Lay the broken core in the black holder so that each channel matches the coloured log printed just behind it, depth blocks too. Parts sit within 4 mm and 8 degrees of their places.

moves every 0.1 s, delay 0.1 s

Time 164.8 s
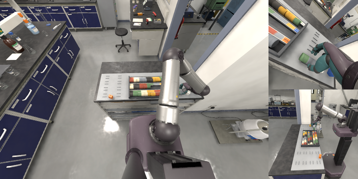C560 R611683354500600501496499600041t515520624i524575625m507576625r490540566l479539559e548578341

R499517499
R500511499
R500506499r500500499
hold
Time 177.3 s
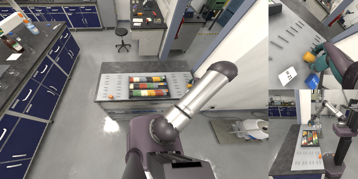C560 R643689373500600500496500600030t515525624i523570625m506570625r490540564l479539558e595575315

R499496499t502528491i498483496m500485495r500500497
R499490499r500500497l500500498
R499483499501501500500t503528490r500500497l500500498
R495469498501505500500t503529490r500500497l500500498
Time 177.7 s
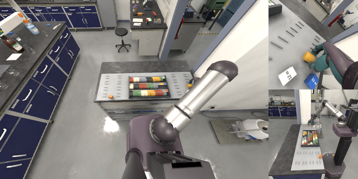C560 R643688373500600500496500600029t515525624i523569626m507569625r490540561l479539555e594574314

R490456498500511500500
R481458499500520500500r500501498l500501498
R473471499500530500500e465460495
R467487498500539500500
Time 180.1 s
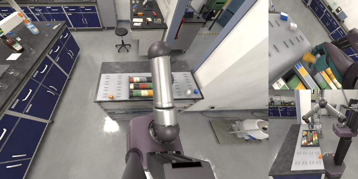C560 R576673369501600500537500407029t515525624i523569626m507569625r490542556l478542551e527565335

R479507499500528500500
R488507499500518500500
R495505499500509501500
hold
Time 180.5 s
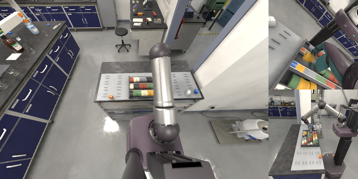C560 R568676369501600500506500400029t515525624i523569626m507569625r490542556l478542551e529568337

hold
hold
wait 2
R501500499
R502500499
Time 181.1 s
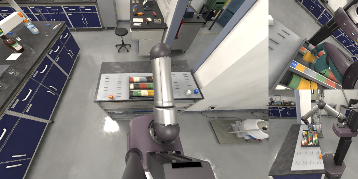C560 R568676369500600500504500400029t515525624i523569626m507569625r490542556l478542551e530569337

hold
hold
hold
R500502499
R499506499
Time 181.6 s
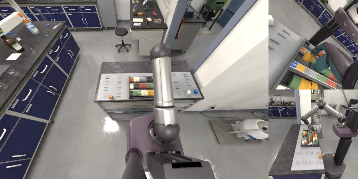C560 R569676369500600500504500400029t515525624i523569626m507569625r490542556l478542551e531569337

R498512499
R499517499
R499519499
R500517499
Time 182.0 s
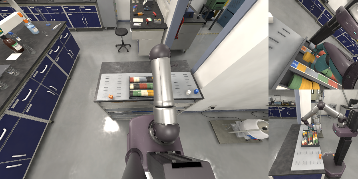C560 R568680369500600500504500400029t515525624i523569626m507569625r490542556l478542551e530572339

R499513500
R498509499
R498505499
R498502499
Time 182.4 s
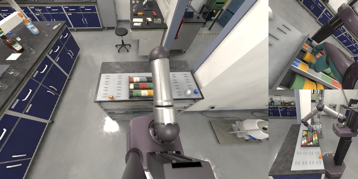C560 R568686369500600500504500400029t515525624i523569626m507569625r490542556l478542551e531575340

hold
hold
hold
Rt501522494i499488497m499489497r500501500
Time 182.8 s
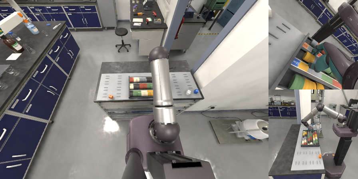C560 R567687369500600500504500400029t515525624i523569626m507569625r490542556l478542551e530576341

Rt500508498i500496499m500496499
Rt500499500i500501500m500501500r500499500
Rt500497500i500503500m500503500r500499500
R501492499t500496500i499505500m500505500
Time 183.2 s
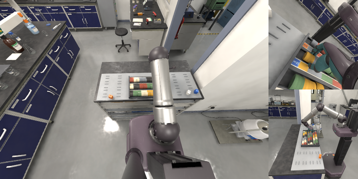C560 R567687369500600500504500400033t515522624i524570626m507571625r490542556l478542551e530576341

R502484498501499500500t500491500i500510500m500509500r500500503l500498503
R507472497501493500500t500493500i500507500m500506500r500499504l500499503
R513466495500485500500r500499507l501498506
R523472493500473500500t500499500l500499504
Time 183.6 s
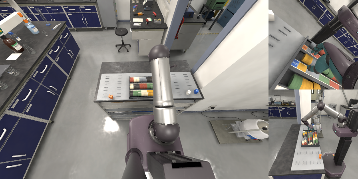C560 R568680369500600501509501400049t514515624i523579626m507579625r490541559l478541554e530572339

R530483491500464500500r500499503l500500503
R533493491500461499500r500500502l500500502
R530498492499464499500r500500502
R522500494499474499500i500499500
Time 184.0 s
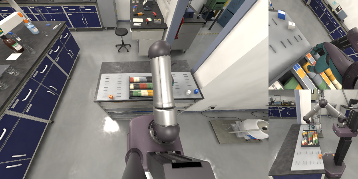C560 R578674366500600501548501412050t514514624i523579626m506579625r490540564l478540558e528564334

R513500496500484499500r500500501l501500501
hold
R503499498500497500500l500499501
hold
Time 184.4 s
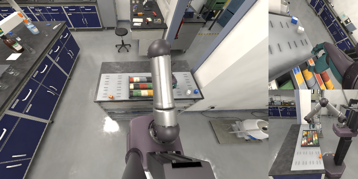C560 R583675365500600500564500423049t514514624i523579626m506579625r490540566l479540559e527562332

R501500499500500500500
hold
hold
Rt501498501i500504501m499496498
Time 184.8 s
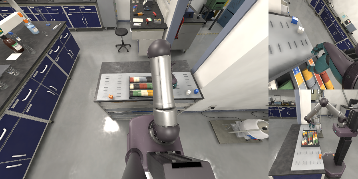C560 R583675365500600500564500423049t514514624i523579626m506579625r490540566l478539560e527562332

Rt500490501i497513501m499480487
Rt500481500i495521499m499468468
Rt500479499i494520498m500473459
Rt501484498i495513497m501487469
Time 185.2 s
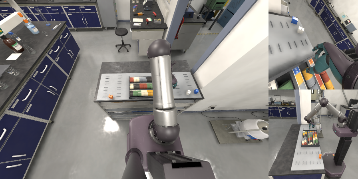C560 R583675365500600500564500423058t515500625i520596626m505550601r490540566l478539560e527562332

Rm501496485
Rt500497499m501499493
Ri499501500m500500495
hold
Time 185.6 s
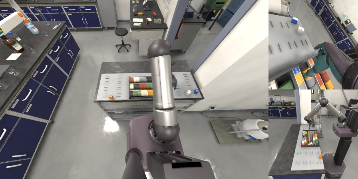C560 R583675365500600500564500423071t515488623i516605624m506543577r490540566l478539560e527562332

hold
R502499498500498500500t500517502i500487502
R504499498500496500500i500488502
R510499497500489501500t500514501i500486501
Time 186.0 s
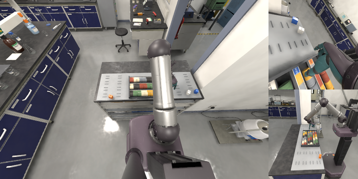C560 R583675365500600500565500424058t515497625i515597625m506543574r490540566l478539560e527562332

R517499495500481501500t500509500i500489500
R526499493500471500500t500510500i500490500e506487491
R532499491500463500500t500504500i500496500
R535500490500459500500t500507499i500494500m500500499l501500499
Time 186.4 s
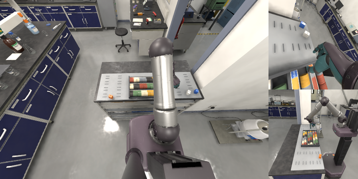C560 R590675363500600500582500442037t515511625i515584626m506543574r490540566l478539560e528559330

R537500490501456500500t500501500i500496500m500501500l501500500
R538499490501456499500t500502500i500496500
R537499490501455499500t501509499i501490499m500500499r500500499l500500499
R537499489500455499500t500501500i500499500m500499500r500500501l500501500
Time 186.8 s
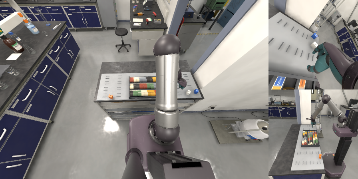C560 R603675361500600500600500491032t515514625i515579626m506544574r490540566l479539559e531554327

R537500489500455500500r500500501
R538500489500455500500m500500501l500500501
R538500489501455500500e538506503
R537500489501456500500e543510503
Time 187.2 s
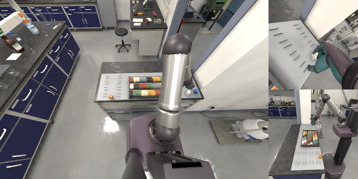C560 R616675358500600499590500544031t515515625i515578626m506543574r490540566l479539560e540553326

R535501489501457500500e547513502
R531505490501463500500e546516502
R526508491501470500500
R517508494501480501500
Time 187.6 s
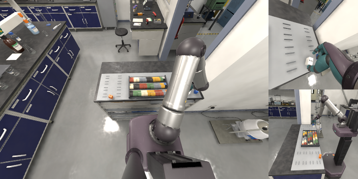C560 R627676355500600500558500581031t515515625i515578626m506543574r490540566l479539560e555557327

R510506496500488501500
R504503498500495500500
hold
hold
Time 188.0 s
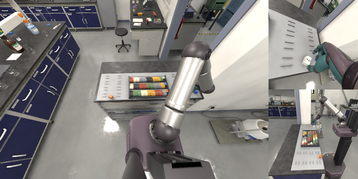C560 R631678354500600500546500589031t515515625i515578626m506543574r490540566l479539560e563561327

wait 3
R499499499
R498499499
hold
hold
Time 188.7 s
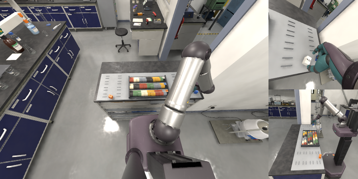C560 R631678354500600500546500589031t515515625i515578626m506543574r490540566l479539560e563561327

hold
R500501499t500503500i500498500
R500504499t500508499i500494499m500500498r500500498l500500499
R500510499t500502500i500498500m501500500r500500499l501500500
R500516500m500500501
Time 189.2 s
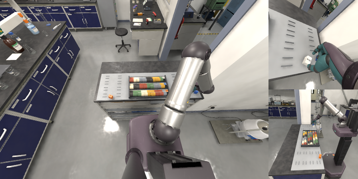C560 R631679354500600500546500589024t515519624i515575625m506543573r490540565l479539559e563561328

R500520500m500500501r500500501
R500520500501500500500t500499500
R500515499
R499509498
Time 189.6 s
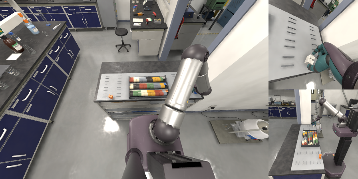C560 R631686354500600500546500589027t515517625i515576626m506543574r490540566l479539560e566566330

R499504498
hold
hold
hold
Rt500513500i500487500
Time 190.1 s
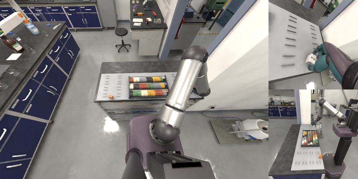C560 R631688354500600501546500589027t515517625i515576626m506543574r490540566l479539560e567568331

R500500500500501500500t501508499i501492499m500500499r500500499l500500499
Rt500504500i500495500m499500500r499500500l499500500
R499499499500500500500t501509498i501489498m500500499r500500499l500500499
R499499499t501521495i502478494m500500497r500501498l500500498
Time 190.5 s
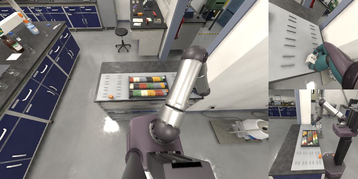C560 R631688354500600500546500589019t515523625i515570626m506543574r490540566l479539559e567568331

Rt503532489i505468488r500500497
R500498499t503532488i505469487m500500497r500500497l501500497
R500496499t503533488i506468487m500500497r500500497
R500489499m500500497r500500497l501501498
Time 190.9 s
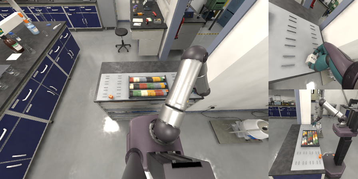C560 R631688354500600500546500589016t515525624i515568626m506543570r490540562l479539556e567568331

R498480499500502500500m500500497r500500497l500500498
R495466502499506500500t503531489m500500497l500500498
R490458506500513500500t503530489i505470488m500500497r500501497l500500498e469466486
R483465511500524500500t503529490i505471489m500500497l500501498e459470490
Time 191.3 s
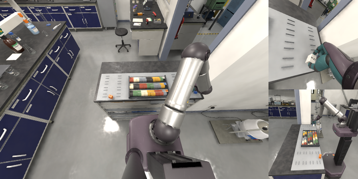C560 R630680354500600500550500587016t515524624i515568626m506544566r490540559l479539554e564563328

R475480516500534500500l500501498
R470492520499541500500t505530490i500468487m500501498r499501499
R468498522500545500500t506530489r499501499l500501499
R467499522500547499500
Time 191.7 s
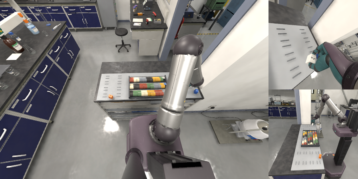C560 R622673360499600500580500560016t513525624i518568626m506544563r490541557l479541552e550554325

R467499522500548499500t506530490i501469488r500501499l500501499
R465499522499549500500
R465500522499549501500
R464501522499548501500
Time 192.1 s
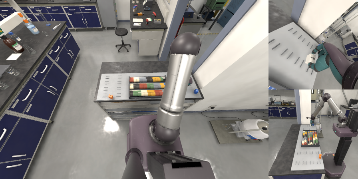C560 R611672368501600501600499506016t514525624i521568626m506545563r490542556l478542551e546551323

R464502523499548501500t507530489i499469487r500501500
R464501523500548501500e495530525
R465501523500548501500e500534525
R465501523500548501500e503537525
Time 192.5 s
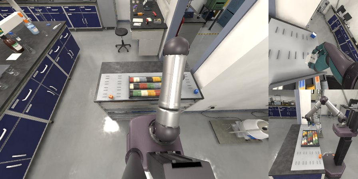C560 R599672376501600501586500449016t516525624i520568626m506545563r490543556l478542551e543558330

R466501523499548501500e506540525
R466501523500548501500
R467502522500546501500t506531489
R471505519500541501500
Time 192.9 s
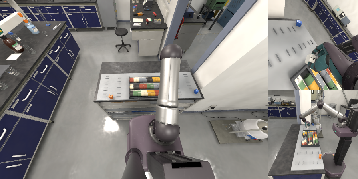C560 R587672384501600500544500410016t517525624i520568626m506545563r490543556l478542551e544571338

R476507516500534501500
R484508510500524501500i501468486
R491506506500514501500t503532488
R496504502500507501500i503468487
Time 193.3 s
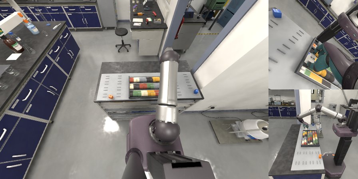C560 R579675390501600500507499400017t520524625i516567626m506545563r490543556l478542551e547583343

Rt500531489i505470489
Ri505471489
Rt499530490i504471489
Rt501531489i497468486
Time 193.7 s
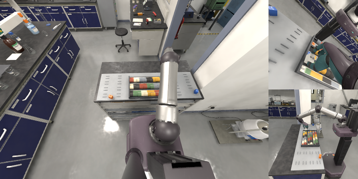C560 R578675390500600499503499400016t518525624i526567626m506545563r490543556l478542551e548585344

Rt506532489i496466485
R501499498501500501500t508532488i501467485
Rt505531489i504469488
R503498498t501529490i505472490
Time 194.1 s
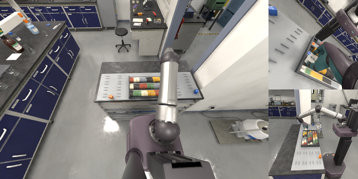C560 R578675390500600500503500400016t522524625i515567625m506545563r490543556l478542551e548585344

R508498497t498529491i504473490
R524499492t499531489i502469488
R538503487t499531489i504470488
R539515487
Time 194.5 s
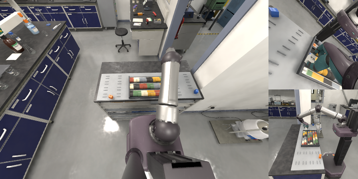C560 R583675389499600500503500400016t521524625i515567626m506545563r490543556l478542551e550584343

R530526490t498529490i505472489
R516529494
R506523497t498528491i505472490
R501513498
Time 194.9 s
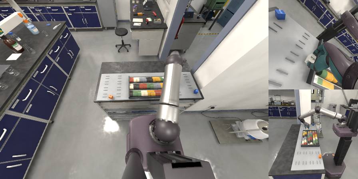C560 R593683386499600500503500400017t519524625i515568626m506545563r490543556l478542551e555589344

hold
hold
Rt500527491i505473490
hold
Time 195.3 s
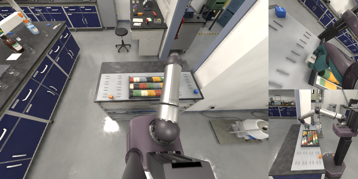C560 R593686386499600500503500400017t517524625i515568626m506545563r490543556l478542551e556591344

R500500499
R499501499t502529490i502470488
R499503499500500499500t504531489i502469487
R499504499t505531489i499468486
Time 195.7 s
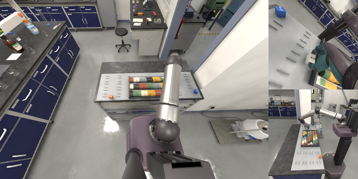C560 R593686386499600500503500400016t513525624i524567626m506545563r490543556l478542551e556591344

R499504499t509531489i498468486
R499504499i503468487
Rt505531489i505470488
R500502499t502529490i505472489
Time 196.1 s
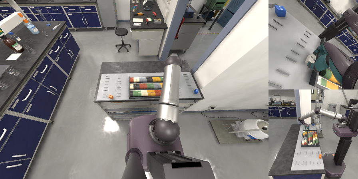C560 R593688386500600500503500400017t518524625i515567626m506545563r490543556l478542551e555592345

R500502499t501528491
R500503499t505532489i498469487
R500499499
Rt505530490i505471489
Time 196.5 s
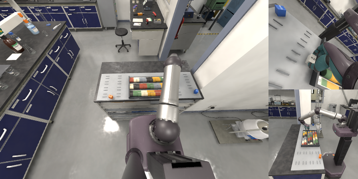C560 R593688386500600500503500400017t516524625i514568625m506545563r490543556l478542551e555593345

hold
hold
hold
Rt501530490
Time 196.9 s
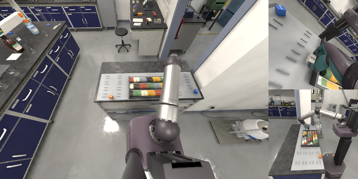C560 R593688386500600500503500400017t518524625i515567625m506545563r490543556l478542551e555593345

Rt501529491i505472490
Rt500514497i502486497
R499500499t501500500i499500500
Rt501498500i499502500
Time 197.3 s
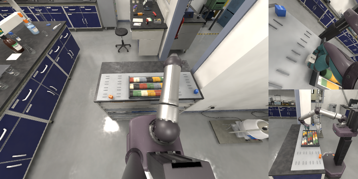C560 R593688386500600500503500400018t517523625i515568626m506545563r490543556l478542551e555593345

Rt501496500i500504500
R500496499500499500500t499490499i500511499m500499503r500499502l500499502
R500490499500498500500t498491499m500499507r500497504l500499503
R500480499500493500500t498495500i500506500m500498507r500498506l501497504
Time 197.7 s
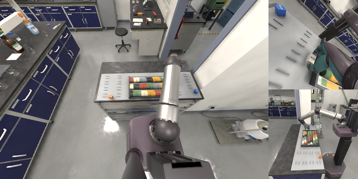C560 R593688386500600500504500400029t517516624i515576625m506544565r490542557l478541552e555593345

R500473499500486500500t498500500i500501500m500500506r500499505l501499505
R500474499500475500500m500501505r500500504
R500483499500465500500l500500503
R500492499500458500500t500501500r500500502
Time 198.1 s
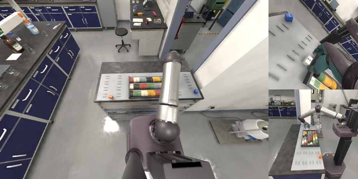C560 R593680386500600500524500403032t515514624i515579625m506544573r490540564l479540557e552585343

R501497499500454500500r500500502l500500502
R501498499500453500500
R501499499500452500500e482469486
R500499499500452499500
